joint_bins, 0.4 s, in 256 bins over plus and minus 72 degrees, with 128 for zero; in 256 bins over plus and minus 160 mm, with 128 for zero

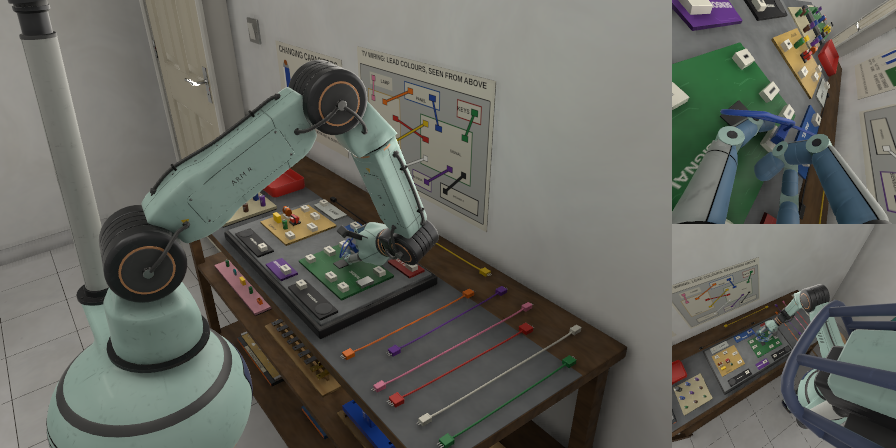R joints 8 51 105 73 66 -93, 474 153 65, 1 88 -48, 91 19 36, 29, tips 0 -21 150, -17 -10 105, -16 21 147. Torso joints 320. Base. Camera -118 -802 758, 43 76 -49, 84 -53 -8

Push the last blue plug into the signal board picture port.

125 117 144 145 112 107 45 128 128 128 128 128 128 126 123 127 128 128 128 128
